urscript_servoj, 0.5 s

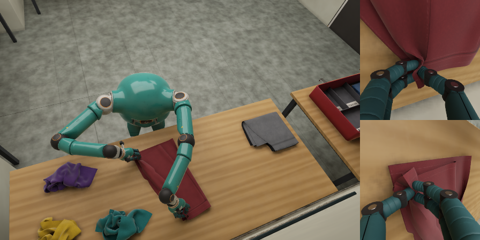R joints 105 71 -54 122 117 -70 -37, 398 -43 845, -22 55 -80, -29 75 59, 0, tips 0 -17 143, 12 -5 144, -12 -4 144. L joints 136 33 -105 37 91 -90 -43, 735 203 835, 17 44 -88, -33 87 37, 0, tips 0 4 145, 12 -10 146, -12 -9 145. Torso joints 279. Base. Camera 985 46 2130, -54 12 -83, 10 99 8
servoj([1.8262, 1.2323, -0.9378, 2.1237, 2.0496, -1.2292, -0.6528]) # right
rq_move(255) # right
set_thumb([0.000, -0.017, 0.143]) # right
set_index([0.012, -0.005, 0.144]) # right
set_middle([-0.012, -0.004, 0.144]) # right
servoj([2.3650, 0.5729, -1.8350, 0.6401, 1.5967, -1.5765, -0.7455]) # left
rq_move(255) # left
set_thumb([0.000, 0.004, 0.145]) # left
set_index([0.012, -0.010, 0.146]) # left
set_middle([-0.012, -0.009, 0.145]) # left
set_torso([0.279])
set_base([0.000, 0.000, 0.0000])

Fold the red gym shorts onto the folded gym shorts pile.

servoj([1.7092, 1.2127, -0.8955, 2.1437, 2.0951, -1.0886, -0.7095]) # right
set_thumb([0.000, 0.004, 0.132]) # right
set_index([0.012, -0.021, 0.134]) # right
set_middle([-0.012, -0.021, 0.134]) # right
servoj([2.3639, 0.5736, -1.8345, 0.6393, 1.5968, -1.5747, -0.7478]) # left
set_thumb([0.000, -0.024, 0.126]) # left
set_index([0.012, 0.011, 0.136]) # left
set_middle([-0.012, 0.011, 0.136]) # left
